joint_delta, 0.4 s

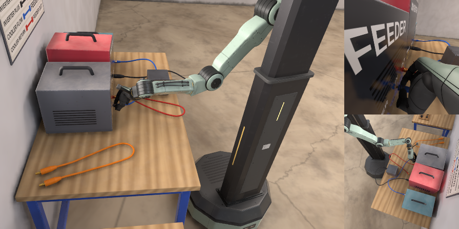R joints -94 34 63 -45 -84 119, 193 702 853, 14 51 -85, 97 -26 0, 0, tips 18 42 128, 24 70 132, 8 54 75, -14 52 67. Torso joints 625. Base. Camera -962 941 1725, 71 -34 -61, -37 -92 8

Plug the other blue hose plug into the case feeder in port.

R502518467500514508499t507520489i505477485m500500500r500500500
